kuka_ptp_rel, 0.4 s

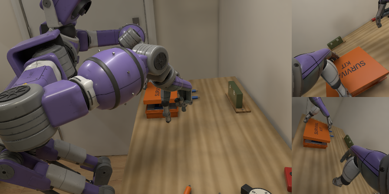R joints 135 97 -95 130 94 -58 -2, 410 -301 103, 0 0 -100, 82 57 0, 39, tips 15 9 124, 15 84 126, 6 43 74, -10 41 66. L joints 116 29 -82 131 50 -88 83, 434 -31 81, -2 -8 -100, -95 31 -1, 96, tips 15 19 120, 22 -113 121, 4 -113 122, -12 -113 118. Torso joints 310. Base. Camera 230 -919 451, 14 90 -41, 97 -20 -11

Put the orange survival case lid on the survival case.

R: PTP_REL {A1 0.22, A2 0.06, A3 0.25, A4 0.00, A5 0.26, A6 -0.29, A7 -0.05}
L: PTP_REL {A1 -0.43, A2 -0.10, A3 -2.14, A4 0.43, A5 -2.20, A6 0.85, A7 1.78}
SET_torso({t1 -1.9})
